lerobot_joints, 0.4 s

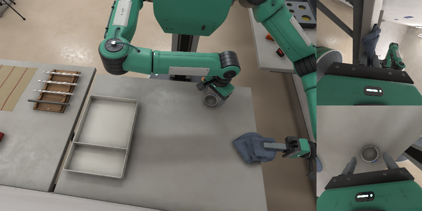R joints 89 -1 -95 97 -92 85 -37, 442 145 843, 0 1 -100, -71 -71 -1, 82. L joints 41 50 -40 63 141 -88 -6, 625 361 812, 0 -99 -17, 0 -17 99, 11. Torso joints 530. Base. Camera 864 -13 1514, -46 -10 -88, -15 99 -3
{"right_j1.pos": 89.1, "right_j2.pos": -0.5, "right_j3.pos": -94.5, "right_j4.pos": 97.4, "right_j5.pos": -91.9, "right_j6.pos": 85.2, "right_j7.pos": -36.8, "right_grip.pos": 75, "left_j1.pos": 40.8, "left_j2.pos": 50.4, "left_j3.pos": -39.8, "left_j4.pos": 62.7, "left_j5.pos": 141.0, "left_j6.pos": -88.4, "left_j7.pos": -6.3, "left_grip.pos": 10, "t1.pos": 530.3, "forward.pos": 0.0, "left.pos": 0.0, "turn_left.pos": 0.0}

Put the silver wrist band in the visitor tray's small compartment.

{"right_j1.pos": 88.2, "right_j2.pos": -0.9, "right_j3.pos": -95.7, "right_j4.pos": 97.1, "right_j5.pos": -92.7, "right_j6.pos": 84.7, "right_j7.pos": -36.6, "right_grip.pos": 77, "left_j1.pos": 40.8, "left_j2.pos": 50.5, "left_j3.pos": -39.8, "left_j4.pos": 62.8, "left_j5.pos": 140.9, "left_j6.pos": -88.4, "left_j7.pos": -6.2, "left_grip.pos": 5, "t1.pos": 530.3, "forward.pos": -0.1, "left.pos": 0.0, "turn_left.pos": 0.0}
